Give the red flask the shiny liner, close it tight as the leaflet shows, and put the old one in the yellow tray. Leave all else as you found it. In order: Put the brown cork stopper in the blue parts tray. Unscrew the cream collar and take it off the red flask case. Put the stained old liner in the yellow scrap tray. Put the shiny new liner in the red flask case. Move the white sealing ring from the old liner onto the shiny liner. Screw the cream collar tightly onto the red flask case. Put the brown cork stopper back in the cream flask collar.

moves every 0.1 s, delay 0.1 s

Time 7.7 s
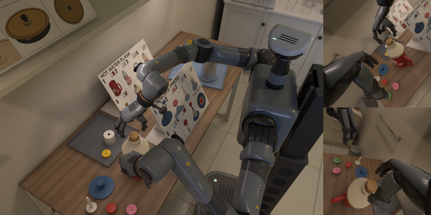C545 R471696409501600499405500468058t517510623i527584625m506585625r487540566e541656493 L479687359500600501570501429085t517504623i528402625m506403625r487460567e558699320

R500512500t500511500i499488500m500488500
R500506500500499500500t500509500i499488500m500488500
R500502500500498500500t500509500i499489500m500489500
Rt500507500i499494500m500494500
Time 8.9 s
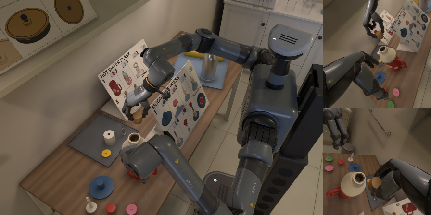C545 R477682431499600498401499487031t516522623i526570625m506569624r487540561e545648508 L478688368500600500540500408085t517504623i528402625m506403625r487460567e552694321

R516490552501514499500t504528491i499484495m500486495 L498501513500518500500e492483499
R516491551500514499500t504525493i499485496m500487496r500501497 L498500514500518500500
R515492552500515499500t503522495i499487497m500489497 L498500514500517500500
R516495553501515499500t503520495i499488497r500501498 L498500515500518501500e488487504
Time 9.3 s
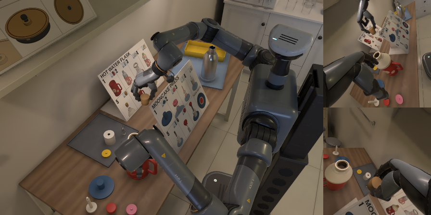C545 R483679450499600498400499506031t516522623i526570625m506569625r487541558e554645524 L477688373500600500517500401085t517504623i528402625m506403625r487460567e547688322

R516498553501514499500t502519495m500491497r500501499e523501533 L499500515500518500500e490481502
R516500554500514499500t502518496i499489498r500501499 L498499514501517500500e487484505
R515501555500515499500t503523494i499487497m500489496 L497500514501517500500e484493509
R515500555501515499500t503528492i499485496m500487495 L497501515500518500500e483491510
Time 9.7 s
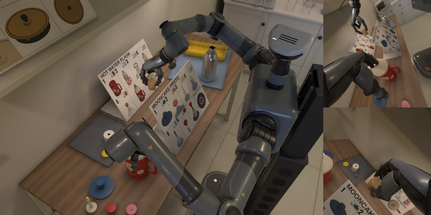C545 R489678473499600498404500527032t516521623i526570625m506569625r486542557e564645539 L477688380500600501490501401085t517504623i528402625m506403625r487460567e541682324

R515500554501514499500 L498501514500518500500e486487508
R516500554500514499500 L498501513500518501500e487487508
R517500553500515500500 L499501513500517500500e486491510
R518501553501515500500 L498501514500517500500e483492513
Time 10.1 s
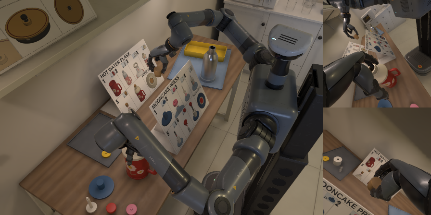C545 R496678496499600498412500547031t516521623i526569625m506569624r486542557e578645549 L476688385500600500464500407085t517504623i528402625m506403625r487460567e534677329

R518501553501514499500t504527493m500488496 L497501514500518500500e482494515
R517500553500514499500 L497500514500518500500e483493515
R516499552500514500500t503526493i499486496 L497499514500518500500e485493514
R516499551500514499500t503525493m500489496 L498500515500518500500e485495515
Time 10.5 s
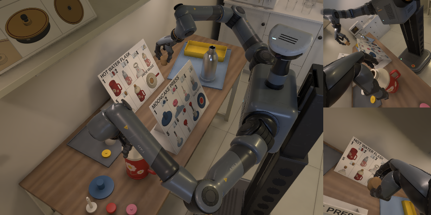C545 R503679519499600499424500565031t517521623i526569625m506569625r486542557e593646556 L474689391501600500440500420085t517504623i528402625m506403625r487460567e527674335

R516498551500514499500t503524494i499487497 L498501515500517500500e485494516
R517499552501515500500t503523494e516500502 L498501514500517500500e487489515
R518501553501515500500m500490497e528501504 L498500514500518500500e489480513
R517501554500514500500 L498500515500518501500e490474514
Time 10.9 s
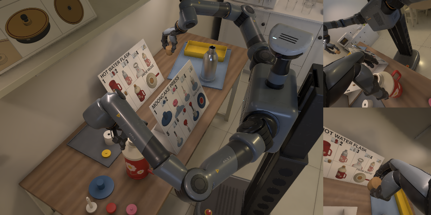C545 R510678541499600499440500580032t517521623i526570625m506569625r486542557e605646559 L473689397501600500421501439085t517504623i528402625m506403625r487460567e521669342

R516502554500514500500 L498500514500518501500e493472514
R516505552500514500500t502522494 L498499514501518500500e493471516
R516507551501514500500i499487497 L498500514500517500500e493472518
R515510551501514500500 L498501514500517500500e495472519
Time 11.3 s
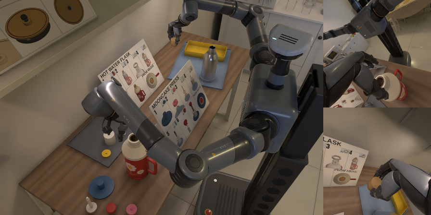C545 R517680564499600499458500591032t516521623i526570625m506569625r486542557e614647559 L473689404501600500407501463085t517504623i528402625m506403625r487460567e517657349

R515512551500514500500t503523494 L498501514500517500500e495474521
R515517549500514500500 L498500511500514500500e496478519
R514523546501513500500 L499501508500510500500e498484514
R511533535501510500500 L499501504500505501500e499490508
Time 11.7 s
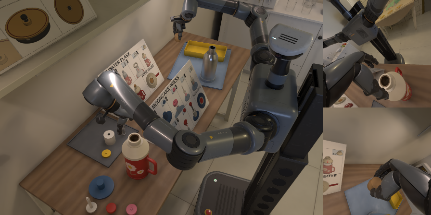C545 R523688586499600499477500597032t517521623i526570625m506569625r486542557e618648559 L472689408501600500401501483085t517504623i528402625m506403625r487460567e516647357

R508543523500507500500 L500500501e500497502
R503550512t503522494 L500500499500500500500
R499553504 L500500499
R498554499
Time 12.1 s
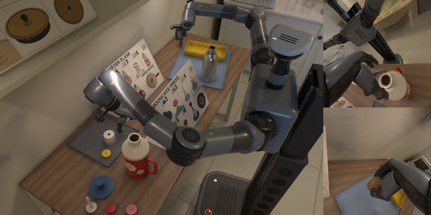C545 R525709592499600499483501599032t517521623i526570625m506569625r486542557e618652560 L472689409500600500401500484085t517504623i528402625m506403625r487460567e516646357

R499553499
R501554499
R501554500
R501552500
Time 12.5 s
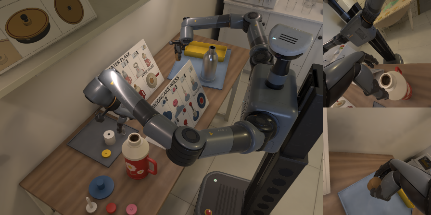C545 R525732592499600499483500599032t517521623i526570625m506569625r486542557e614658562 L472689409500600500401500484085t517504623i528402625m506403625r487460567e516647357

R501548499
R500537499
R500527500
R500519500e493503500
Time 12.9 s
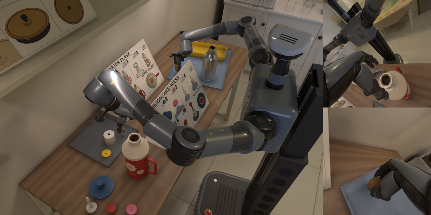C545 R525749592499600499483500599032t517521623i526570625m506569625r486542557e610664563 L472689409500600500401500484085t517504623i528402625m506403625r487460567e516647357

R500514499e494502500
R499507500
R500503500
hold
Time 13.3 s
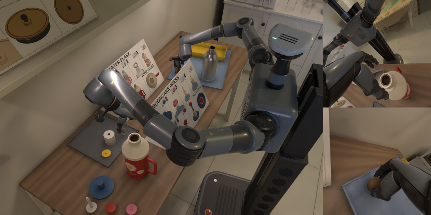C545 R524753592499600500483500599032t517521623i526570625m506569625r486542557e608664563 L472689409500600500401500484085t517504623i528402625m506403625r487460567e516646357

hold
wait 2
Rt501511498i500493499m500495499 L500513500500499500500t500493500i499506500m500506500
Rt499500500i500499500m500499500 L500525501500497500500t500488500i499511500m500511500
Rt500499500i500501500m500501500 L500530500500497500500t500487500i499512500m500512500
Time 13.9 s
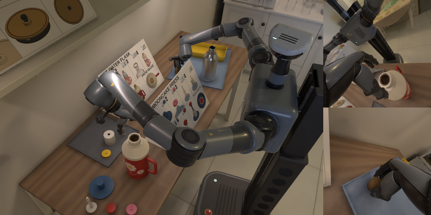C545 R525753592499600500483500599033t516520624i526570625m506569625r486542557e608664563 L472694409500600500402500482073t517498624i528408625m506408625r487460567e515648356

Rt500499500i500502500m500502500 L500528499500498500500t500488500i499512500m500512500
Rt501499500i500502500m500502500 L501521500500499500500t500488500i499512500m500512500
Rt500498500i500503500m500503500 L500513500t500489500i499512500m500512500
Rt500493499i501508499m500508499r500499504 L500506500500501500500t500490500i499510500m500510500
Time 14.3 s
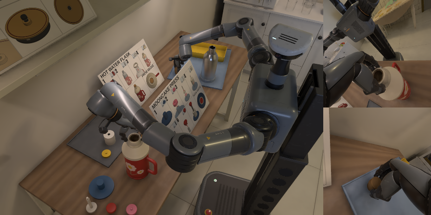C545 R524753592499600500483500599038t517518624i526573625m506572625r486542557e608664563 L472704409501600500402501480046t517485624i526423625m506422625r487460567e515652355

R500499500t500488500i501513499m500513499r500498506 L500503500500502500500t500496499i500502499m500503499r500500499
R500492500t500485500i501516499m500516499r500498507 L499503500500503500500t501480496i499508498m500508497r500500497
R500482500t500488500i501513500m500514500r500499505 L499503500500503500500t503466491i499515497m500514495
R500471500t500493500r500500504 L500503500500502500500t503463489i499518496m500517494r500500497
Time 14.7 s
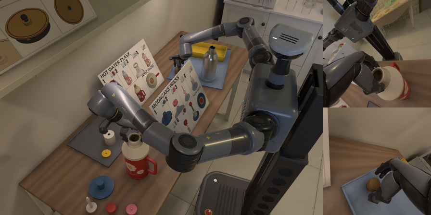C545 R525749592499600500483500599069t517504623i527590625m506589624r487540564e610663562 L472704409500600500401500484043t518483623i526424624m506423624r487460565e514652356

R501462501 L500504500t503462488i498521495m500520494r500500497
R500457501 L500507499r500500497
R500456500r500500501 L500510499r500500497e499501501
R500456499 L499513500i498520496r500500497e500501501
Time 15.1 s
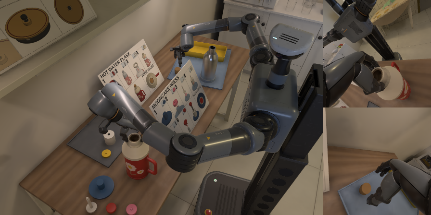C545 R525732592498600500483500599076t516501623i528593625m506593625r487540566e615657562 L472704409500600500401500484042t518483623i526424624m506424624r487460561e514652356

R499459498 L499516500500499499500e499502501
R498466499 L499516500500489499500r500499497
R497475499 L499516500500479499500
R496487500 L498516500500474499500
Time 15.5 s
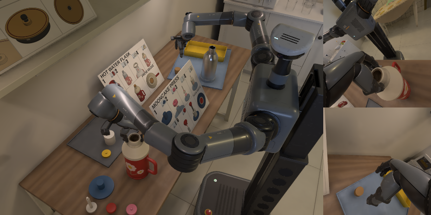C545 R526716592498600500483500599076t516501623i528593625m506593625r487540567e618653561 L472705409499600501405499469042t513484623i526426624m506424623r487459558e516651353

R497496501 L498516501500471498500r500499499
L497515502500462498500
R497502501 L497515502499451499500e524495469
L497515500500446499500e530493466
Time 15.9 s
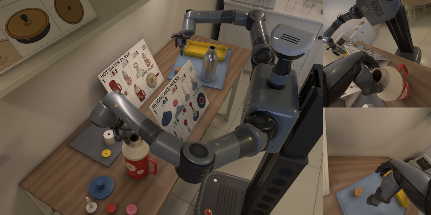C545 R526715592499600500483500599076t516501623i528593625m506593625r487540567e618653561 L472705409499600500435499424042t514484623i526426624m506425623r487458557e523650343

L497515499500445499500e534494466
L497516499500446499500e536496469
L498516499500447499500e535497473
R495501500 L498516497501451499500
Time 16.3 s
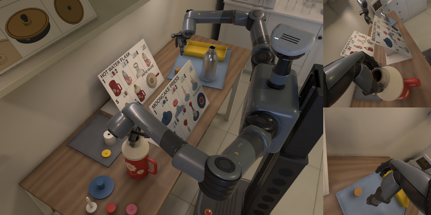C545 R526715592499600499483500599076t516501623i528593625m506593625r487540567e618653561 L472704410498600500510500400042t514484623i526426624m506425623r487458557e539647330

L498516497501456498500
L498516497500458498500
L498516498500458498500
L499516498501458499500
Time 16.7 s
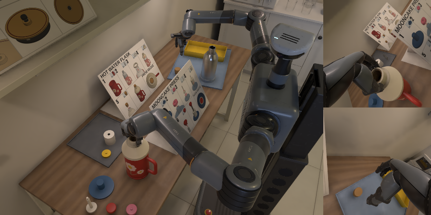C545 R526715592499600499483500599076t516501623i528593625m506593625r487540567e618653561 L471704410499600500567501426042t514484623i526426624m506425623r487458557e547647325

L499515498500456499500
L499515498500454498500
L499516498500452498500
L499515498500448498500e470500518
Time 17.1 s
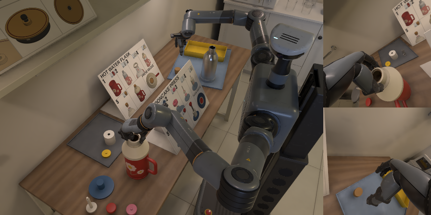C545 R526715592499600499483500599076t516501623i528593625m506593625r487540567e618653561 L471704410498600500599502483042t514484623i526426624m506424624r487458557e543648327

L500515498500446498500e463499527
L500515498500445498500e460499533
L500515498499446498500e460500538
L501515498499446498500e463500541
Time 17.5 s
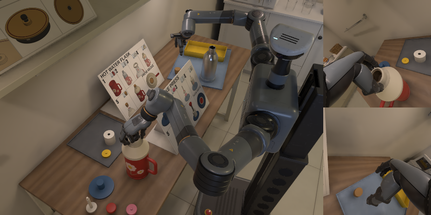C545 R526715592499600500483500599076t516501623i528593625m506593625r487540567e618653561 L470704409498600501581501559042t513484623i526426624m506424624r487458557e528646340

L501516498499446498500e469500540
L501516499499446497500e476492541
L502515499499458497500e485487534
L502515499499479498500e494491518
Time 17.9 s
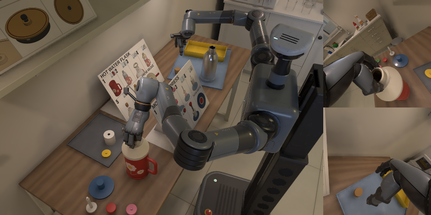C545 R525715592499600500483500599076t516501623i528593625m506593625r487540567e618653561 L470704409498600500521501598042t514484623i526425624m506424623r487458557e518642355

Le497500506
R499500499
L501516500
hold
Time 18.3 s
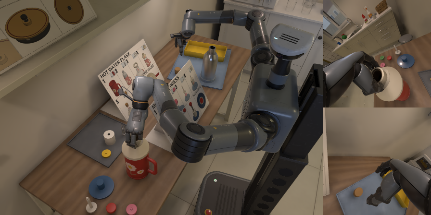C545 R526715592499600500483500599076t516501623i528593625m506593625r487540567e618653561 L471704409498600499516501599042t515484623i526425624m506424623r487458557e518641356

L501515499
R496502500
hold
hold
hold
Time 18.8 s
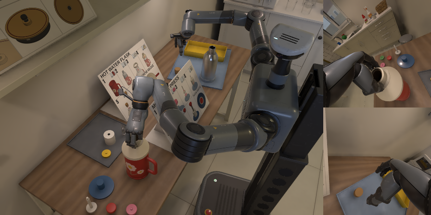C545 R525716592499600500483500599076t516501623i528593625m506593625r487540567e617653561 L471704409498600499516501599042t515484623i526425624m506425623r487458557e518641356

L501511500t503480496i499510498m500510498
L502506499t499500500i500501500m500501500e501496502
L501504499t500501500i500499500m500499500
L501502500500502499500t500501500i500499500m500499500
L502499500500506499500t500501500i500498500m500498500
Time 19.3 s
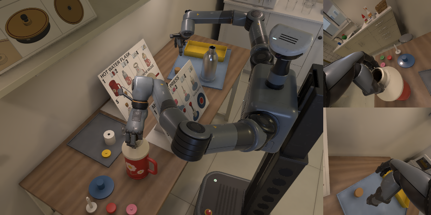C545 R525716592499600500483500599076t516501623i528593625m506593625r487540567e617653561 L471704408500600499517501599047t514486623i526424624m506423624r487458557e519640357

L501497500500512500500t500502500i500498500m500498500
L500498500501527500500t501508500i501492500m500491500r500501504
R500500500 L500500500501543500500t501507500i501492500r500502506
L501500499500550500500t502504500i500495500m500495500r500502506e524504463
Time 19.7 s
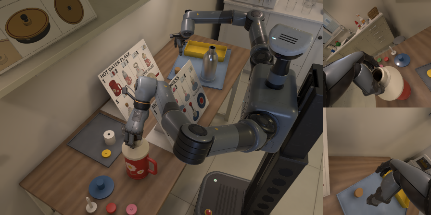C545 R525716592499600499483500599076t516501623i528593625m506593625r487540567e617653561 L471704409500600500546500589057t515491623i527418624m506417624r487459559e523640349

L501500499500552500500t501500500r500501506
L500500500501552500500m500501501r500500504
L500500500501552500500t500499501
L500500500501552501500
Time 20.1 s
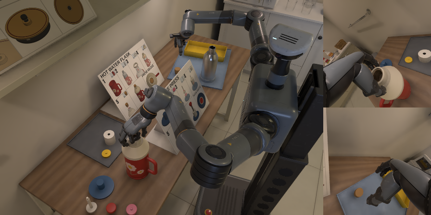C545 R525716592499600499483500599076t516501623i528593625m506593625r487540567e617653561 L471704409501600499597499523061t516493623i527415624m506415625r487460566e536644333

L500500500501551501500r500500501
L500499499501550500500
L500499499501548500500
L499500500501545500500
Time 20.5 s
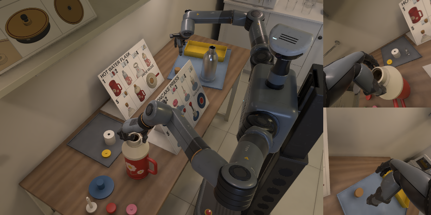C545 R525715592499600500483500599076t516501623i528593625m506593625r487540567e617653561 L471704410500600499591499458061t516492624i527415624m506415625r487460567e547647325

L498500499501543500500
L498500499501542500500
L499499500501542500500e485493511
L500499500500543499500
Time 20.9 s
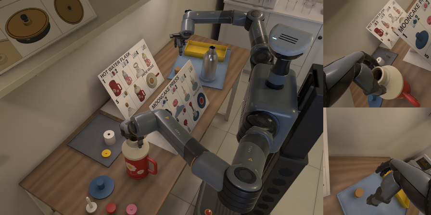C545 R525716592499600500483500599076t516501623i528593625m506593625r487540567e617653561 L471704409499600500540500408061t516492624i527415624m506415625r487460567e545645327

L500498501500546499500
L500500501501549499500
L500499501501551499500
L500499501500552499500e464502534
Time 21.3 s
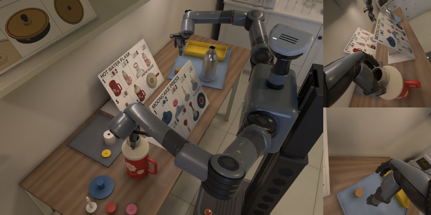C545 R525716592499600500483500599076t516501623i528593625m506593625r487540567e617653561 L472704409499600501480500402061t516492624i527415624m506415625r487460567e532645336

L500499501499552499500
L500499501499552499500
L501500501499552499500e473504537
L501501500499550499500
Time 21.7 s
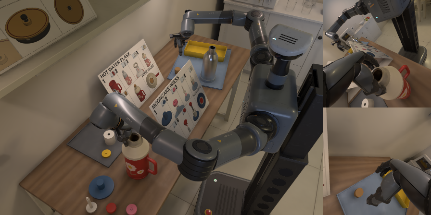C545 R525716592499600500483500599076t516501623i528593625m506593625r487540567e617653561 L472704409500600501417500445061t516492624i527415624m506415625r487460567e519646351

L500499500499533499500
hold
L500500499499502500500
hold
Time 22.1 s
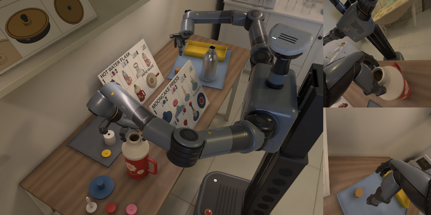C545 R525716592499600500483500599076t516501623i528593625m506593625r487540567e617653561 L472704409501600500402501480061t516492624i527415624m506415625r487460567e515647357

Lt500499500i500503501m500502500
L500500500500501500500t500494500i499508500m500508500
L501500500500502500500t500490500i499512500m500512500
L501500500500503500500t500490500i499512500m500512500
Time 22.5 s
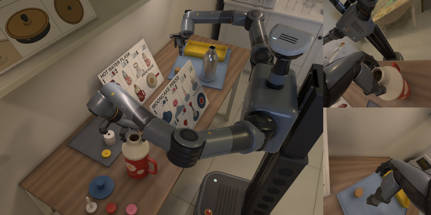C545 R525716592499600500483500599076t516501623i528593625m506593625r487540567e617653561 L472704409501600500402501482048t516487624i526422625m506422625r487460567e515647357

L500501499500503500500t500490500i500501500m500502500
L499502499t501489498i500505499m500505498r500500499
L499503500t502474494i499512497m500512495r500500497
L500506500t504463488i498520495m500520493
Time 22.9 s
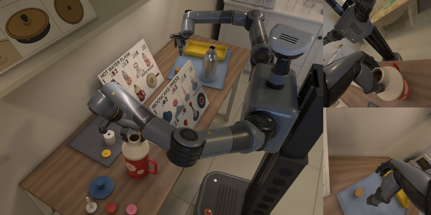C545 R525716592499600500483500599076t516501623i528593625m506593625r487540567e617653561 L472704409501600500401501485044t516485624i526424625m506424625r487460566e515648357

L500508499500498500500t503464489r500500497
L499508499500480500500t504462488i498521495m500521494r500500497e506498490
L499507500499459500500r500500497e514496477
L499507500500448500500r500500497e521496467
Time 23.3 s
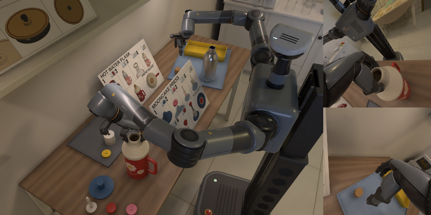C545 R525716592499600499483500599076t516501623i528593625m506593625r487540567e617653561 L472704409500600500406500465042t516484623i526425624m506425624r487460562e518647353

L498507499500446500500e526496464
L498507499500445500500t505461488m500520494r500499497e531496463
L498507499500446499500e534496465
L498508498500446500500
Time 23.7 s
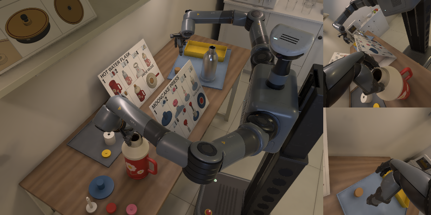C545 R525716592499600499483500599076t516501623i528593625m506593625r487540567e617653561 L472704410500600500459500409042t516484623i526426624m506425624r487459559e531644338

L498508498500446500500r500499499
L499508498500450500500
L499508498501455500500
L499508498501458499500r500499499
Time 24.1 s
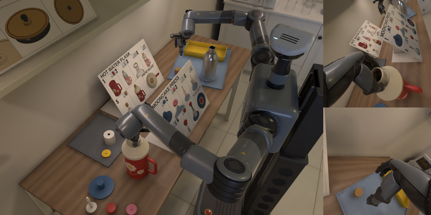C545 R525716592499600499483500599076t516501623i528593625m506593625r487540567e617653561 L472704410499600500533500406042t516484623i526426624m506425624r487458557e544645327

L499508498500459499500
L499508498500459500500
L500508498500457500500
L500508498500454499500
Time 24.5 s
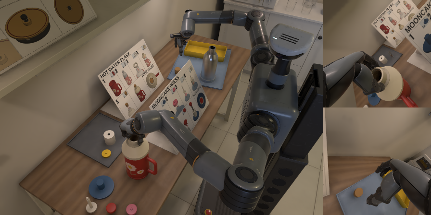C545 R525716592499600499483500599076t516501623i528593625m506593625r487540567e617653561 L471704410499600500581501442042t516484623i526426624m506425624r486457557e548647325

L500508498500452499500
L500508498500449499500e473492520
L500508498500446499500
L500508498500445499500
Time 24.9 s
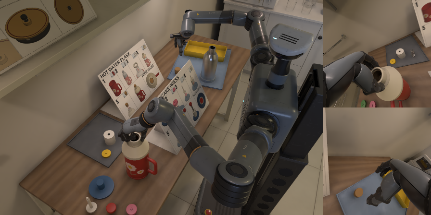C545 R525716592499600500483500599076t516501623i528593625m506593625r487540567e617653561 L470704410499600501599501510042t516484623i526426624m506425624r486457557e537644332

L500508499499445499500
L500508499499446499500e465490543
L500508499499446499500e471491542
L501508499499446498500e476493541
